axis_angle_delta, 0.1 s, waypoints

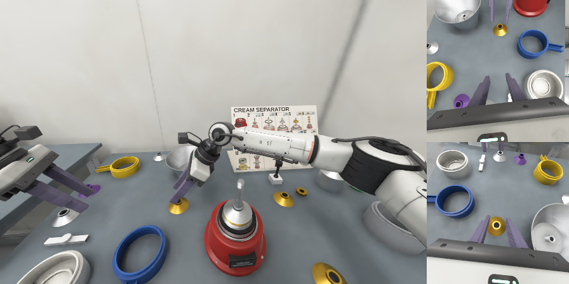R 506 102 840, 0 58 -82, 100 -1 0, 46. L 458 342 881, 15 -43 -89, -94 -34 0, 46. Base. Camera 161 -5 1207, 89 -5 -46, -5 -100 0

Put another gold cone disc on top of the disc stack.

right position: 0.0 0.0 0.0
left position: 1.6 6.9 -1.7; rotation: 0.51 -0.35 0.79 0.9
base: 0.0 0.0 0.0
